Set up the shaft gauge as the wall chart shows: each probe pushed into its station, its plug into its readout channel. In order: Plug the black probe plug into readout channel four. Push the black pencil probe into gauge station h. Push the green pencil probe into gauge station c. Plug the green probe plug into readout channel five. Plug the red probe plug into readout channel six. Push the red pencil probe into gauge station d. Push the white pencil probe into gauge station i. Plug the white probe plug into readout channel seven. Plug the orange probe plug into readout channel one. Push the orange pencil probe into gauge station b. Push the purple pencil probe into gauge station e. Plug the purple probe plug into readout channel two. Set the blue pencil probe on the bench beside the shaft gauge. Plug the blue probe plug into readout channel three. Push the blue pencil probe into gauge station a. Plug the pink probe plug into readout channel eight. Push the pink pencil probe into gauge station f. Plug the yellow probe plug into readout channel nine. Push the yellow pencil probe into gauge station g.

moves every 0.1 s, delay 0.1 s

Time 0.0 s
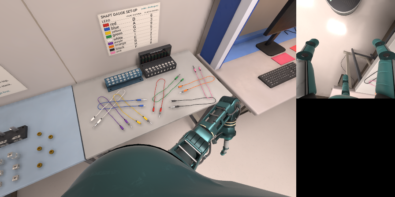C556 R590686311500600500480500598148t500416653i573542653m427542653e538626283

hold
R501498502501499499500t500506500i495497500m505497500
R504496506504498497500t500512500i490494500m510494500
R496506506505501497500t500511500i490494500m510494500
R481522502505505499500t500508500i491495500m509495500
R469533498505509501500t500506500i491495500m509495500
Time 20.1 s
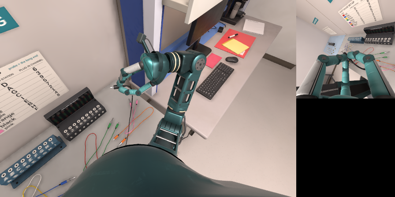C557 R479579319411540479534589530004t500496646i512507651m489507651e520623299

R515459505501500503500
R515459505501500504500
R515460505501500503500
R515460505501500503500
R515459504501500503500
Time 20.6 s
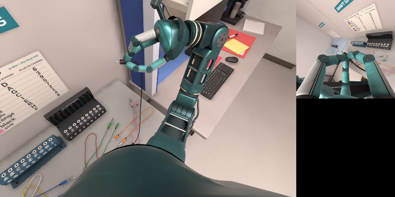C557 R487557322409536479528591532004t500496646i512507651m489507651e529608308

R514459504501500503500
R514459504500500503500
R514459503500501503500
R514459503501501503500
R513460502501501503500
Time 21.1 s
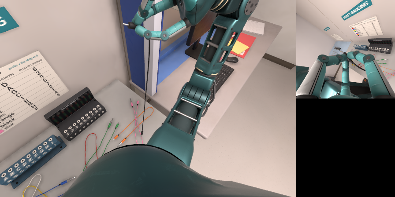C557 R495534324407531480524591532004t500496646i512507651m489507651e537590314

R511463501500501503500
R510467500500501503500
R508474500
R505481500500500502500
R503487500
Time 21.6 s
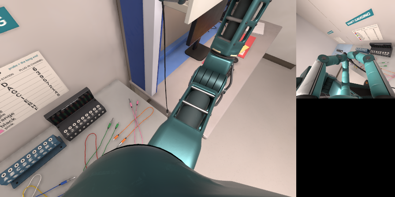C556 R500518325406527481520592532004t500496646i512507651m489507651e542577315

R501492500
hold
R500499500
hold
hold
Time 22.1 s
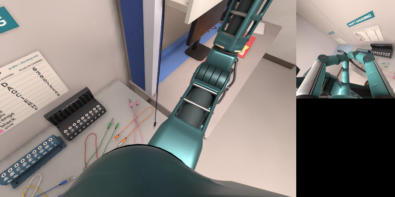C557 R501516325406527481520593532004t500496646i512507651m489507651e542575315

hold
hold
hold
hold
R498508504
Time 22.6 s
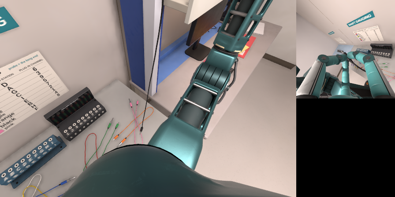C557 R501516325406527481520593532004t500496646i512507651m489507651e542575315

R495516508
R494521510
R493522512499499500500
R493524513
R492525513498500500500
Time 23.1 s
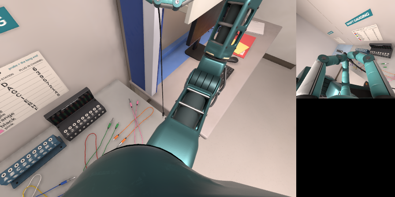C557 R498527330406526480519593532004t500496646i512507651m489507651e538583315

R492526511
R491529510499500500500
R487537508498500500500
R483545503497499500500
R480546493498497499500
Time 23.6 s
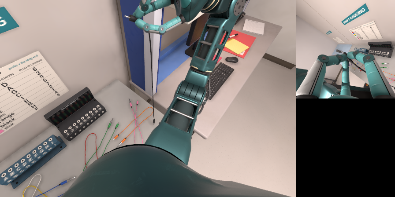C557 R491546335406525479519594528004t500496646i512507651m489507651e530598313

R478543482499496498500
R477539474499494498500
R475535470499492499500
R472534472498489499500
R469534476498487498500
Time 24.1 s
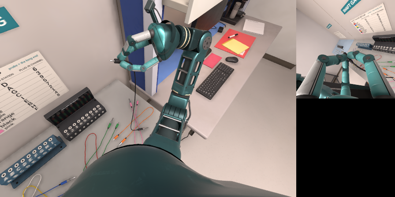C556 R478567321410526466517594528004t500496646i512507651m489507651e518618305

R466535481497485498500
R464536485497484498500
R463537488497483498500
R464536489497483498500
R468533489497485498500
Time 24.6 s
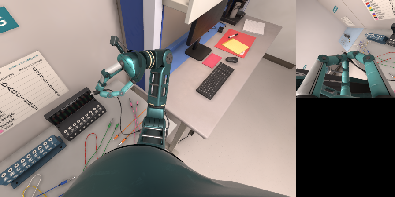C557 R459587312425526439512596527004t500496646i512507651m489507651e501628299

R473529489498487498500
R479523491498490498500
R485517493499493499500
R490511496499495499500
R494506497
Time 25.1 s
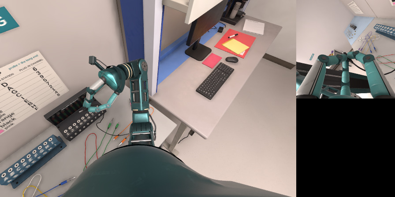C556 R449598307438526426510596525004t500496646i512507651m489507651e492630296

R497503499500499500500
hold
hold
hold
hold
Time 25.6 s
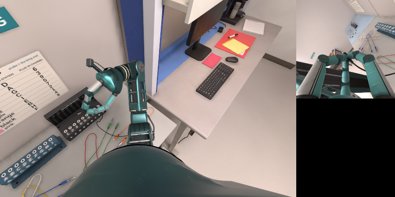C556 R448599307439525425509596525004t500496646i512507651m489507651e491631295

B503500500
B514500500
R500500501 B528500500
B536500499
B534500499
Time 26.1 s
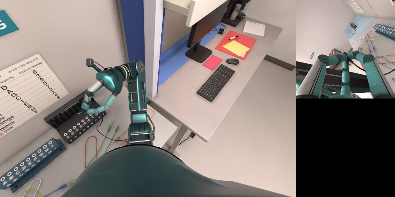C556 R448599307439526425509596526004t500496646i512507651m489507651e491631297

B522500500
hold
hold
hold
hold
